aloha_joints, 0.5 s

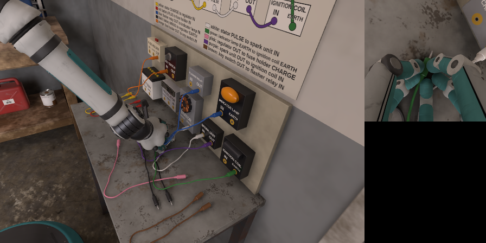R joints 37 33 111 78 34 -12, 621 -244 20, 65 21 -73, 5 -97 -23, 15, tips 0 -16 146, 16 -5 147, 10 14 147, -7 12 145, -13 -6 146. Torso joints 563. Base. Camera 217 -711 553, 59 55 -59, 71 -70 5
[0.639, 0.571, 1.932, 1.365, 0.601, -0.206, 0.10, 0.000, -0.016, 0.146, 0.016, -0.005, 0.147, 0.010, 0.014, 0.147, -0.007, 0.012, 0.145, -0.013, -0.006, 0.146, 0.563, 0.000, 0.000, 0.000]

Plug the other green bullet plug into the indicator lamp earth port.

[0.637, 0.582, 1.929, 1.377, 0.603, -0.218, 0.00, 0.000, -0.006, 0.142, 0.002, -0.001, 0.140, 0.001, 0.002, 0.140, -0.002, 0.002, 0.140, -0.001, 0.000, 0.140, 0.562, 0.000, 0.000, 0.000]
